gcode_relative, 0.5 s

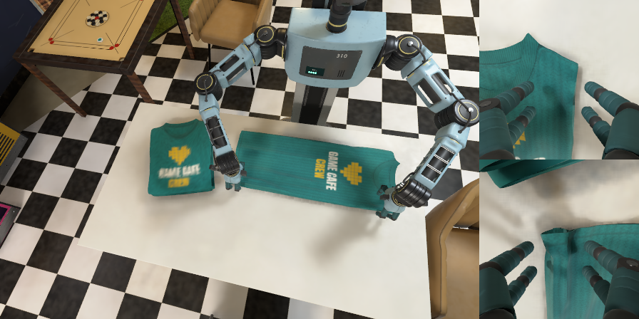R 518 -285 42, -12 0 -99, -99 0 12, 61, tips 18 -39 131, 19 39 131, -19 39 131, -19 -38 131. L 521 292 42, -11 0 -99, 99 0 -11, 61, tips 19 39 131, 19 -38 131, -19 -39 131, -19 39 131. Base. Camera 870 -95 1064, -39 -17 -91, -21 97 -10

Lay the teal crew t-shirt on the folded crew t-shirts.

T1 G91 G1 X1.3 Y-0.7 Z25.7 A-0.2 B-4.5 C-0.1 S60.3
T1 M100 (middle) 0.0 -1.0 0.3
T2 G91 G1 X1.7 Y0.0 Z27.7 A0.1 B-4.5 C-0.1 S60.3
